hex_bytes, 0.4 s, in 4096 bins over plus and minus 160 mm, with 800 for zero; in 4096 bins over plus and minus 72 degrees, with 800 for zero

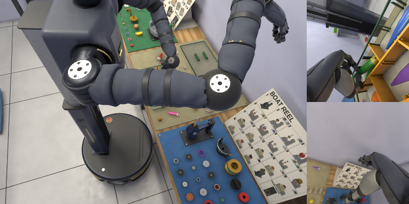R 362 461 556, 0 100 0, 100 0 0, 96, tips 15 -12 123, 21 106 124, 4 106 125, -13 107 122, -28 104 102. L 35 960 618, 11 83 -55, 96 5 26, 2, tips 17 -34 106, 18 -57 108, 6 -45 66, -10 -42 59, -21 -40 53. Base. Camera 1764, 2 85 53, 100 -3 0

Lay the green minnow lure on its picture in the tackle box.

800800800800800800000800800800800800800800800800800800800800800800800800800800800800E9B7FF86181D7F27AF804800800800800800800800800800800800800
